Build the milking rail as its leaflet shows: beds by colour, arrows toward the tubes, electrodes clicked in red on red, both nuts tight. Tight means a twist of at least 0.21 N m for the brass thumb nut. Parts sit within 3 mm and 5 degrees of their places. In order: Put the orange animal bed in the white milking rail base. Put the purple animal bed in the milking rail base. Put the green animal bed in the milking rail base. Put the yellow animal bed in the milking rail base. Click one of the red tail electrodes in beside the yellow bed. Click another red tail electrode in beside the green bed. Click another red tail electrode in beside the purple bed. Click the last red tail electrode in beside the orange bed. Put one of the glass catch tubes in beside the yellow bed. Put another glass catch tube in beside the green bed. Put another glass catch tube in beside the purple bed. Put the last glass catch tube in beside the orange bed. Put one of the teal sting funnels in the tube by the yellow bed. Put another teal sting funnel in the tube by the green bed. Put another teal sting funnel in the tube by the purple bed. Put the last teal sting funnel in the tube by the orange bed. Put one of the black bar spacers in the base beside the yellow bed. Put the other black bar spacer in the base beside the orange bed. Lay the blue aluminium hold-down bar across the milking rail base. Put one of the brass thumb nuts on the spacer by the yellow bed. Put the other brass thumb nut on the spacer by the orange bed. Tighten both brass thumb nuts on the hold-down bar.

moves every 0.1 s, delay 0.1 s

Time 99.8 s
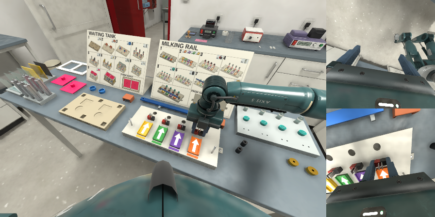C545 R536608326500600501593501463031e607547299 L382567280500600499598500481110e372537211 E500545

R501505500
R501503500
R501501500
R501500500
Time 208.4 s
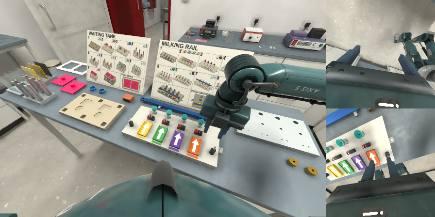C545 R541588312500600501587500451035e613536294 L382567280500600499598500481110e371537211 E500545

R481508538501466500500
R478512540501466500500
R476513542501466500500
R477513541501465500500
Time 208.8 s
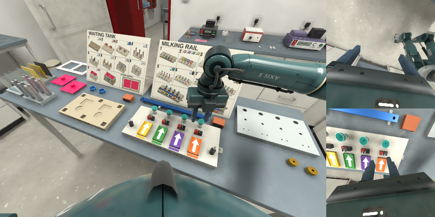C545 R533590330500600500600500505035e602538303 L382567280500600499598500481110e371537211 E500545

R478513539500465500500
R478513539500466501500
R478514540501466501500
R478514542501465500500
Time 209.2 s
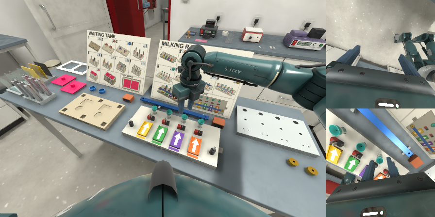C545 R524594345500600499588500548035e588540311 L382567280500600499598500481110e371537211 E500545

R479515542501466500500
R482517536501471500500
R486520528501477500500
R492521517501487501500
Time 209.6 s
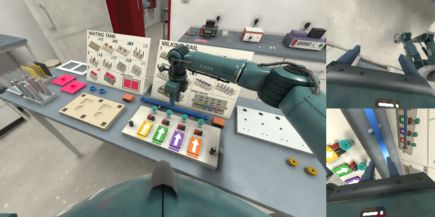C545 R514601364500600499550501587035e571543316 L382567280500600499598500481110e372537211 E500545

R498520506
R501513501502499500500
hold
hold
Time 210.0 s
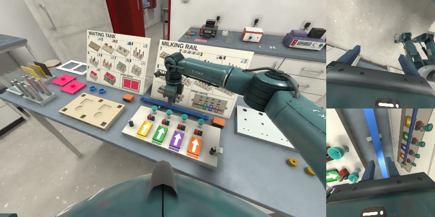C545 R512609368500600500539500592035e565546316 L382567280500600499598500481110e371537211 E500545

hold
hold
R502505500
R503509500
R503512499
